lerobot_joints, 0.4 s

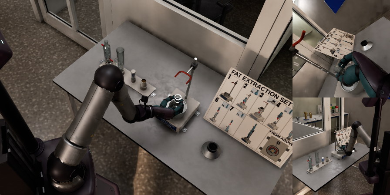R joints -36 50 -3 115 38 -67 80, 595 229 143, 80 58 -16, 58 -81 -7, 24, tips 14 27 124, 23 66 125, 6 66 125, -10 43 56, -22 42 51. Torso joints 525. Camera 186 -461 1313, 20 53 -83, 95 -30 3
{"j1.pos": -35.8, "j2.pos": 49.9, "j3.pos": -2.6, "j4.pos": 114.6, "j5.pos": 38.0, "j6.pos": -66.7, "j7.pos": 79.9, "grip.pos": 25, "thumb_x.pos": 14.2, "thumb_y.pos": 27.5, "thumb_z.pos": 124.0, "index_x.pos": 23.1, "index_y.pos": 66.4, "index_z.pos": 125.2, "middle_x.pos": 5.7, "middle_y.pos": 66.4, "middle_z.pos": 124.8, "ring_x.pos": -9.9, "ring_y.pos": 43.3, "ring_z.pos": 55.8, "little_x.pos": -21.9, "little_y.pos": 41.9, "little_z.pos": 50.8, "t1.pos": 525.4}

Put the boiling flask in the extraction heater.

{"j1.pos": -35.7, "j2.pos": 50.4, "j3.pos": -2.5, "j4.pos": 114.5, "j5.pos": 37.8, "j6.pos": -66.9, "j7.pos": 80.3, "grip.pos": 10, "thumb_x.pos": 19.3, "thumb_y.pos": 54.1, "thumb_z.pos": 115.0, "index_x.pos": 22.0, "index_y.pos": 52.1, "index_z.pos": 121.0, "middle_x.pos": 5.5, "middle_y.pos": 55.0, "middle_z.pos": 120.5, "ring_x.pos": -10.0, "ring_y.pos": 43.5, "ring_z.pos": 55.6, "little_x.pos": -21.6, "little_y.pos": 42.0, "little_z.pos": 51.0, "t1.pos": 525.1}
